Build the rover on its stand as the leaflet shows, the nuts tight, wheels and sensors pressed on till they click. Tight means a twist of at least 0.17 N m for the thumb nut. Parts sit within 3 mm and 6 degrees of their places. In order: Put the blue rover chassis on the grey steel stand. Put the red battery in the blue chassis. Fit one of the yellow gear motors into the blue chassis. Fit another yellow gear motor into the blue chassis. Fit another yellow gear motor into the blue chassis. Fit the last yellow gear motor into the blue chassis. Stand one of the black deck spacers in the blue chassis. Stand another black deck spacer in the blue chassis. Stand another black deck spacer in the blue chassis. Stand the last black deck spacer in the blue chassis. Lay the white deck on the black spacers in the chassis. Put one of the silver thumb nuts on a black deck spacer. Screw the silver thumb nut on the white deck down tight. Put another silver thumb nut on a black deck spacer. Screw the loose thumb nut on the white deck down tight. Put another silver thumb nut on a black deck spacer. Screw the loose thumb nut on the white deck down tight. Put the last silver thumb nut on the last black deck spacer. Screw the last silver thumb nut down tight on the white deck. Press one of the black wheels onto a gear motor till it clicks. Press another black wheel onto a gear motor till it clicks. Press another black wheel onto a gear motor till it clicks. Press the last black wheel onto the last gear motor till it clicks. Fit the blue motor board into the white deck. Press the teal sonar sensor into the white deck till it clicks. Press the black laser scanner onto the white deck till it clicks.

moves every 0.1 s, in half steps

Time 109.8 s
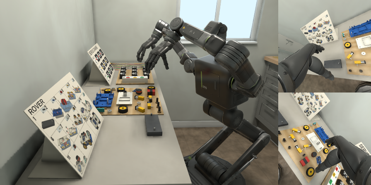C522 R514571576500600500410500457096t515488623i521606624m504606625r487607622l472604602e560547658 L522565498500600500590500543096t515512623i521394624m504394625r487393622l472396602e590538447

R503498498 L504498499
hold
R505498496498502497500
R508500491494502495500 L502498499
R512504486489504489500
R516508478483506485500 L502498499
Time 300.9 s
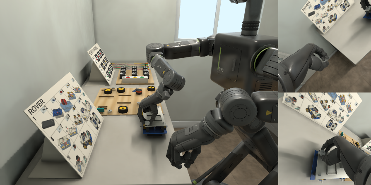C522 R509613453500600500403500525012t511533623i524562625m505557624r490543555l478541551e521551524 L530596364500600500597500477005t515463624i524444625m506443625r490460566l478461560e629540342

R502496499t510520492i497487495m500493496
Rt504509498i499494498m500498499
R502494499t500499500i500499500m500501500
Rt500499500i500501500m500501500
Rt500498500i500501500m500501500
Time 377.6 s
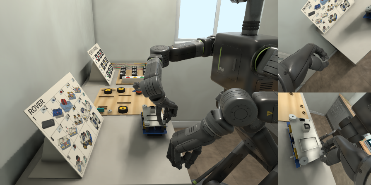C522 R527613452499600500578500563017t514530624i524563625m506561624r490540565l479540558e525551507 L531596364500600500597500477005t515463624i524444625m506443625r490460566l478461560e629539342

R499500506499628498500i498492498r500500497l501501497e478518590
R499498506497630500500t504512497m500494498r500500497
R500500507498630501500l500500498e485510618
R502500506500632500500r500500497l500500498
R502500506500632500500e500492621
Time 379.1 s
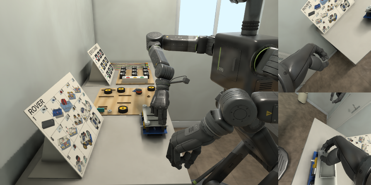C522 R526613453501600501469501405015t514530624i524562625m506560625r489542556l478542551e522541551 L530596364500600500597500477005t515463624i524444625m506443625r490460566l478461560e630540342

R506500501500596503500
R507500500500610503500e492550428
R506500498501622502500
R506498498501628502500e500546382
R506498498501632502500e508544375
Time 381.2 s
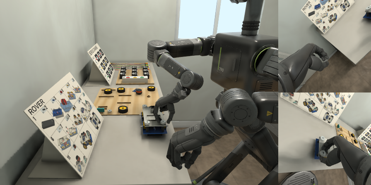C522 R527612452500600500406500535025t514526624i524567626m506566626r490543556l478542551e522546514 L531596364500600500597500477005t515463624i524444625m506443625r490460566l478461560e629540342

R501494504500372500500t501498500i499503500r500499504l500499504e483444596
R501496504500370500500m500502500r501497504l500499503
R501498504500370500500m500499500r500498504l501499505e498462612
R501498504500372500500r500499505
R501498504499382498500l501500504e511458580 Le500500500
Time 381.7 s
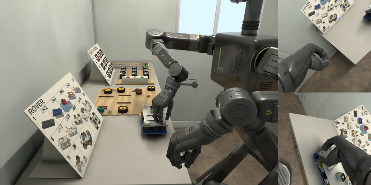C522 R527611453500600501434501425031t515524624i523570626m506570625r490540564l479539558e520535540 L531596364500600500597500477005t515463624i524444625m506443625r490460566l478461560e629539342

R501498504499396498500
R500496503499410498500r500500501l500500501e513432513
R498496501497434500500
R497496500497452500500
R498498501499462498500
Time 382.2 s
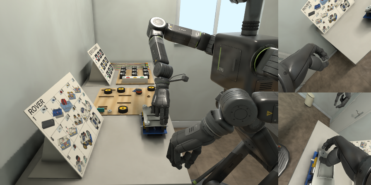C522 R527611453500600501490501400030t515524624i523570626m506570625r490540566l479539560e523521543 L531596364500600500597500477005t515463624i524444625m506443625r490460566l478461560e630540342

R497498502500464500500e504478482
R498498501500466500500
R500498503499464498500e486572534
R501498502499458498500e485600539
R500500503500440500500e488624534
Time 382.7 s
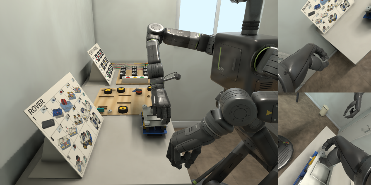C522 R527611453500600500523500403030t515524624i523570626m506570625r490540566l479539560e522529546 L530596364500600500597500477005t515463624i524444625m506443625r490460566l478461560e629539342

R501500502500424500500e493634508
R500498503500414500500e497616477
R501500502500396500500
R501498502500380500500
R502498499500372500500
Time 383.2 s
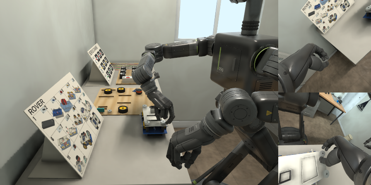C522 R527611453500600500589500454030t515524624i523570626m506570625r490540566l479539560e521553538 L530596364500600500597500477005t515463624i524444625m506443625r490460566l478461560e630540342

R500498500500370500500e506494377
R501498502500368500500e512474375
R501496502501368502500
R501502502501368504500
R501504502501374504500t500503500i500496499m500497500
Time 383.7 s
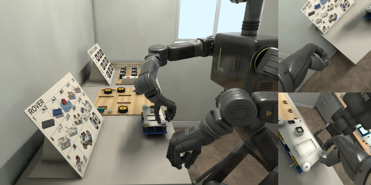C522 R527612452501600499580500560030t515524624i523569626m506570625r490540566l479539560e523551510 L530596364500600500597500477005t515463624i524444625m506443625r490460566l478461560e630540342

R500506503502396503500t500504500i500494499m500496500
R500506503502426503500t500504500i500495500m500496500
R497504502502458503500t500504500i500497500m500496500
Rt500504500i500496500m500496500
Rt500504500i500501500m500496500
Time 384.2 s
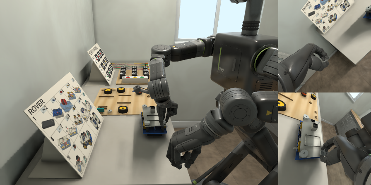C522 R527613452500600501546499589019t515529624i524564626m506564625r490540566l479539560e526550502 L531596364500600500597500477005t515463624i524444625m506443625r490460566l478461560e629540342

R501498502498506501500t500498500i500501500m500496500
R501498502498528501500t501503499i500497499m500499499e498498507
R500500503500556500500t501509498i499494499m500497498r500500498l500501498
R500500503500590500500t501508498r500500497l501500497
R501500504500614500500t501508498m500497499r500500497l501500497e482522562
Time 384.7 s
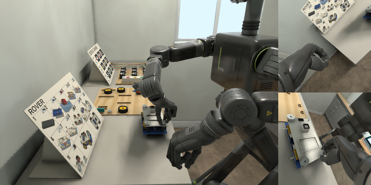C522 R527613452500600500580500560017t514531624i524563625m506562624r490540564l479539557e525551506 L531596364500600500597500477005t515463624i524444625m506443625r490460566l478461560e629539342

R499498506498628501500t502509498i499495499m500496499r500500497l501500497
R501498504498630501500t502511497i499494498r500500497e478512603
R501500504498630501500t503512497m500495498r500500497l500500498
R502500506499630498500t503513496i499493498r500500497l500500498e490504621
R504498505497632500500t504513496l500501498
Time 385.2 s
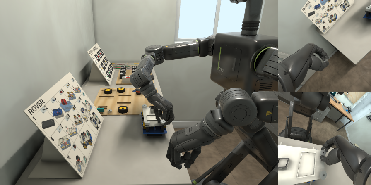C522 R526613453500600501589501455016t514531624i524563625m506562625r490540559l479540554e521554531 L530596364500600500597500477005t515463624i524444625m506443625r490460566l478461560e629540342

R504498505497626500500r500501497l500501498e503482609
R505498504497608500500l500501498e506468586
R504498502497590500500e504452555
R504498502498580501500
R504498502500574503500r500502499l500501499
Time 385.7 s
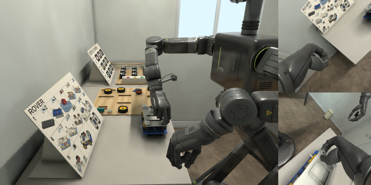C522 R526613453500600501524501403016t514531624i524563625m506562625r490541557l478541551e522546550 L531596364500600500597500477005t515463624i524444625m506443625r490460566l478461560e630539342

R504498502500566500500e500444507
R504498502500562500500
R504500502500560500500
R504500502500570500500
R504498502500582500500
